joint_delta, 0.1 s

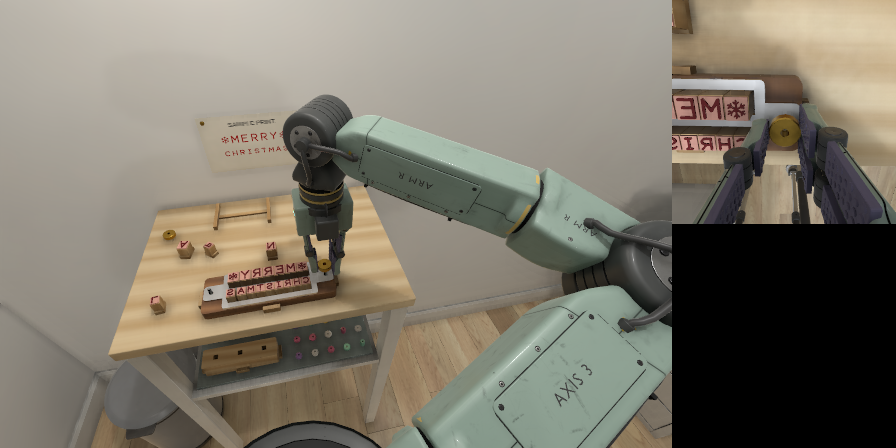R joints 75 101 -71 126 -69 98 53, 582 -61 62, 0 0 -100, 2 -100 0, 24. Torso joints 581. Base. Camera 237 -16 476, 72 -14 -68, -19 -98 0

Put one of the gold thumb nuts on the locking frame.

R502498497502496498499496 B500500500
